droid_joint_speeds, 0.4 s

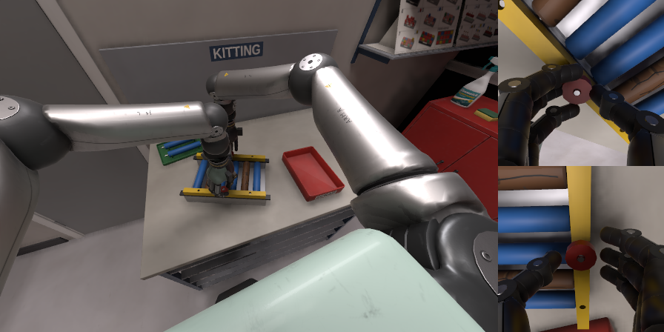R joints 103 16 -121 64 -70 24 162, 658 -173 949, -1 0 -100, 92 -40 -1, 39, tips 0 -29 145, 23 27 146, 0 27 146, -23 27 146. L joints 103 -4 -108 86 -72 14 -70, 484 -87 951, 0 0 -100, 33 -94 0, 25, tips 0 18 144, 23 -7 142, 0 -25 147, -23 -7 142. Torso joints 756. Base. Head -23 49. Camera 129 -34 1479, 60 -26 -76, -40 -92 0

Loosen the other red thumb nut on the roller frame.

[0.00, 0.01, 0.00, 0.01, 0.00, 0.00, 0.00, 0.68, 0.000, 0.000, 0.000, 0.000, 0.000, 0.000, 0.000, 0.000, 0.000, 0.000, 0.000, 0.000, 0.01, -0.01, -0.01, -0.02, 0.00, 0.03, 2.22, 0.92, 0.000, 0.019, 0.011, 0.000, -0.008, 0.003, 0.000, -0.008, 0.003, 0.000, -0.008, 0.003, 0.000, 0.000, 0.000, 0.000, 0.00, 0.00]
